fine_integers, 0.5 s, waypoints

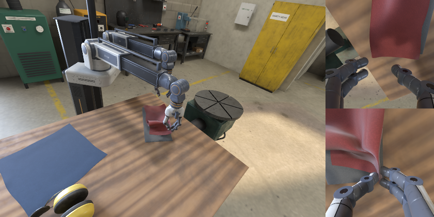R 584 -574 62, 2 0 -100, 97 23 2, 0, tips 0 -9 147, 12 7 148, -12 7 148. L 519 -326 110, 1 0 -100, -97 -22 -1, 39, tips 0 29 146, 12 -28 147, -12 -28 147. Camera 500 -1153 609, 3 80 -60, 99 7 14
58370,-57400,6210,19401,24519,229,0,0,-884,14677,1151,704,14781,-1152,670,14808,51915,-32650,10959,-24498,19502,-96,3947,0,2883,14568,1151,-2759,14678,-1152,-2790,14709

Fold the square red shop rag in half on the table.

58387,-57420,6188,19401,24516,225,10,0,2218,12802,1151,-1695,13478,-1152,-1831,13423,52500,-33124,7410,-24499,19507,-109,4741,0,3283,14568,1151,-3159,14678,-1152,-3190,14709
